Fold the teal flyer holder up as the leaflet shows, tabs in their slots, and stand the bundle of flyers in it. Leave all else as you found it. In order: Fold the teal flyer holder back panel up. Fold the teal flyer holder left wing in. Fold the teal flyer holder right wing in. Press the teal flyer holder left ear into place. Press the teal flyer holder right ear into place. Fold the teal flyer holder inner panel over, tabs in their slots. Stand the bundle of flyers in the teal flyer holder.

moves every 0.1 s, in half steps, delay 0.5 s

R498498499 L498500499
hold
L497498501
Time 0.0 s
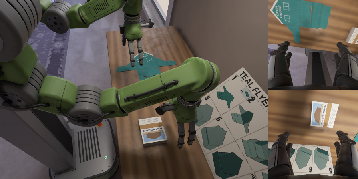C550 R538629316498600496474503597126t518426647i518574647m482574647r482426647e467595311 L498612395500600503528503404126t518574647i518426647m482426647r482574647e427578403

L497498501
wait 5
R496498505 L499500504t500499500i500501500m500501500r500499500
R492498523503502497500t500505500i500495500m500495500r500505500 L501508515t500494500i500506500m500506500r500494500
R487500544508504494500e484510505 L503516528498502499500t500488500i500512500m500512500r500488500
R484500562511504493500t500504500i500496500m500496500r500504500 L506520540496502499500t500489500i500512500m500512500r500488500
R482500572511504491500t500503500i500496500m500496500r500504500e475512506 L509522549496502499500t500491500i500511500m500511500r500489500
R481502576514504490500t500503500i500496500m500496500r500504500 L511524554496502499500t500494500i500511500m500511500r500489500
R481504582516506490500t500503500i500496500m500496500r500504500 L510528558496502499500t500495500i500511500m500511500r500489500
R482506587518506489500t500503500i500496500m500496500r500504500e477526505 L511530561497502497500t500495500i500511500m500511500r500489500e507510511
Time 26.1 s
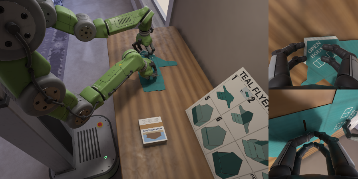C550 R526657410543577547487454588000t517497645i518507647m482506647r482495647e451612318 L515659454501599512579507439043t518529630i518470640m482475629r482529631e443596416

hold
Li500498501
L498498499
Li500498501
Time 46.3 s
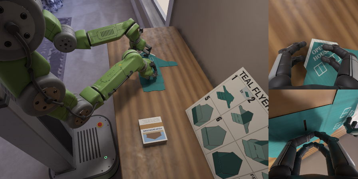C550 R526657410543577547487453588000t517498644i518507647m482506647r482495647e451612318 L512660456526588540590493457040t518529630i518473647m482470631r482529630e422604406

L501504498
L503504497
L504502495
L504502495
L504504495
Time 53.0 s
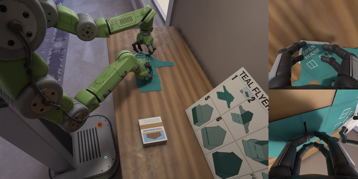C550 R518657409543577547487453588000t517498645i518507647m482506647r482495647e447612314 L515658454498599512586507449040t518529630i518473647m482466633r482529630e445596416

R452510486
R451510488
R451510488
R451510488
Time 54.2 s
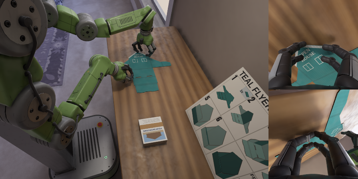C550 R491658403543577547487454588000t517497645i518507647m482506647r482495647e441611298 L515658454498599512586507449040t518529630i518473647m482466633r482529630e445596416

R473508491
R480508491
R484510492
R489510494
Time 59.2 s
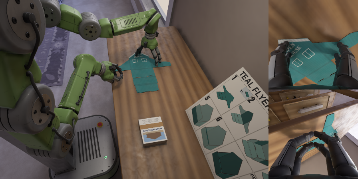C550 R479654399543578547488454588000t518496646i518507647m482506647r482495647e442610292 L522659443499600503581503441126t518574647i518425646m482425646r482574647e450595416

L473506493
L473506493t500499501
L472506495
L472506495r500498501
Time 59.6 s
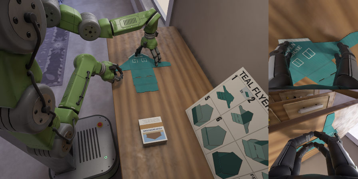C550 R479654399543578547488454588000t518496646i518507647m482506647r482495647e442610292 L521659443498600503581503441126t518575646i518426646m482426647r482575646e448595416

L475506494i500501501
L480506496r500497501
Lt500498501
hold
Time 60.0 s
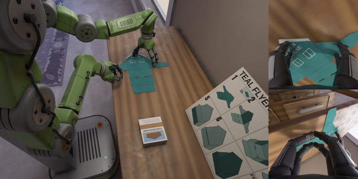C550 R479654399543578547488454588000t518496646i518507647m482506647r482495647e442610292 L516659442499600503581503441126t518575646i518426646m482426647r482575646e443596414

hold
L492508497t500498500
L486506497
L480506496r500497501
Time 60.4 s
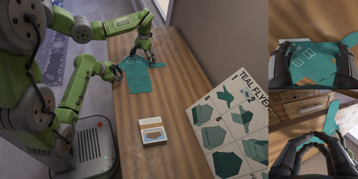C550 R479654399543578547488454588000t518496646i518507647m482506647r482495647e442610292 L512659441499600503581503441126t518574647i518426647m482426647r482575646e440597413

L477506494i500501500m500500499
L471506492
L465506492
L461504491
L459506491m500500501
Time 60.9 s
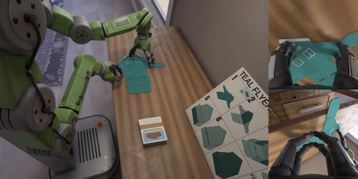C550 R479654399543578547488454588000t518496646i518507647m482506647r482495647e442610292 L511659441499600503581503441126t518574647i518426647m482426647r482574646e439597413

L456506492t500499500
L454506491i500501501
L454506491
L457506490t500500501i500501501
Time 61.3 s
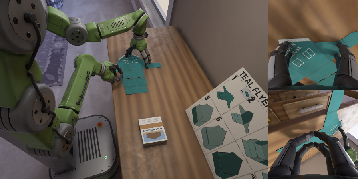C550 R479654399543578547488454588000t518496646i518507647m482506647r482495647e442610292 L504659440499600503581503441126t518573647i518426646m482426646r482574646e433598411

L459506491
L461506491
L465506492m500501500
L469506492r500498501
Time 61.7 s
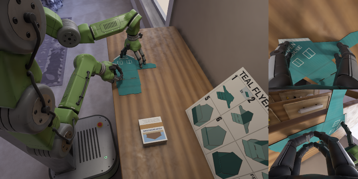C550 R479654399543578547488454588000t518496646i518507647m482506647r482495647e442610292 L496659438499600503581503441126t518573646i518426647m482426647r482574646e425599408

L473506493
L478506495
L486506497
Lt500500499i500500499
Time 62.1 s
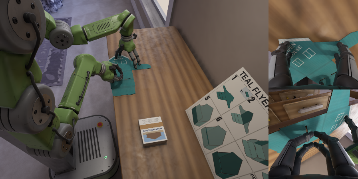C550 R479654399543578547488454588000t518496646i518507647m482506647r482495647e442610292 L489659437499600503581503441126t519574647i518426647m482426647r482574646e418599405

hold
Li500499499m500499500
hold
R508502501
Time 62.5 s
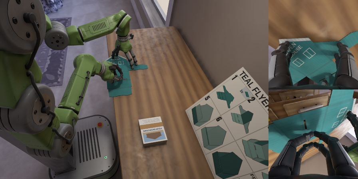C550 R479654399543578547488454588000t518496646i518507647m482506647r482495647e442610292 L485659436499600503581503441126t519574647i518427647m482427647r482574647e415599404

R526508504 Lt499499501
R527510507
R513508504
R502506501
hold
Lt500499500
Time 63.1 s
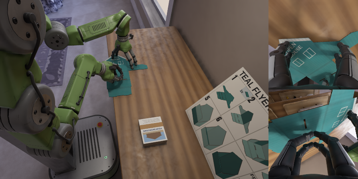C550 R480654400543578547488454588000t518496646i518507647m482506647r482495647e442610293 L485659436499600503581503441126t519574646i518426646m482426647r482574647e415599404

hold
hold
R500502500
R500508500 Lt501499501i500499501
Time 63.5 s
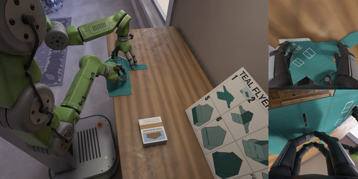C550 R483656400543578547488454588000t518496646i518507647m482506647r482495647e441610294 L485659436499600503581503441126t518574647i518426646m482426647r482574647e415599404

R498512499
R498512499
R498512499497500501500
hold
Lr500498501
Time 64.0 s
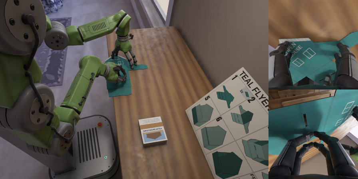C550 R484657400543578547488454588000t518496645i518507647m482506647r482495647e441610294 L485659436499600503581503441126t518574646i518426646m482426647r482574647e415599404

Li500500499
hold
Lt499499500
Li500501500
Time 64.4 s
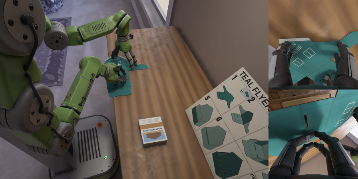C550 R483657400542578546488454588000t517497645i518507647m482506647r482495647e441610294 L485659436499600503581503441126t519574647i518425647m482426647r482574647e415599404

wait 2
R500508500
R502508501 L498506499 B499500500
R506508502 L502506501 B497500500
R509508503 L506504502t500500499 B495500500
R511508504 L508504503t500500499 B494500500
R513508504 L511506504t501500500 B492500500
